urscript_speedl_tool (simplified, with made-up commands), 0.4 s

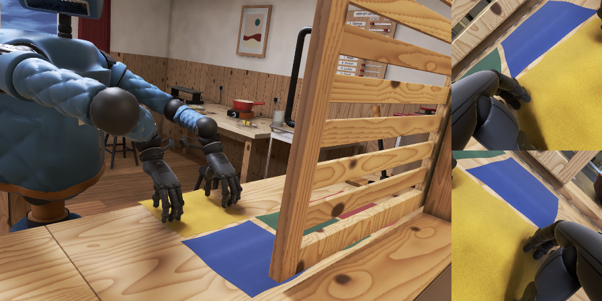R -115 416 885, 0 100 0, 67 -1 -74, 76, tips 17 1 124, 28 93 125, 6 93 124, -17 93 121. L 25 416 1011, 0 100 0, -67 0 74, 74, tips 17 -2 124, 28 -91 125, 6 -92 125, -17 -92 121. Camera 439, 3 25 97, 99 -12 0

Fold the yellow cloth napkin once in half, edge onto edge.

right: speedl(in_tool([0.000, 0.001, 0.018, 0.00, 0.00, 0.00]), a=5)
right: rq_move(64)
right: set_thumb([0.000, 0.006, 0.001])
right: set_index([0.000, -0.005, 0.000])
right: set_middle([0.000, -0.008, 0.002])
right: set_ring([0.000, -0.005, 0.000])
left: speedl(in_tool([0.002, -0.001, 0.019, 0.00, 0.00, 0.00]), a=5)
left: rq_move(66)
left: set_thumb([0.000, 0.000, 0.000])
left: set_index([0.000, 0.004, 0.000])
left: set_middle([0.000, 0.009, -0.001])
left: set_ring([0.001, 0.008, 0.000])
